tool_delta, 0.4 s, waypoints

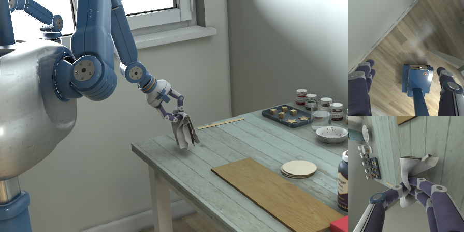R -28 617 1725, 58 76 29, -68 65 -34, 0, tips 0 -4 145, 12 11 144, -12 8 147. L -484 572 2032, 0 100 0, 95 0 -31, 126, tips 0 75 145, 12 -74 147, -12 -74 147. Camera 759, -3 34 94, 100 8 0

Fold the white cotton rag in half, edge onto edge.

R500458534491500500500t500519488i500492497m500479490 L500500500500500500500
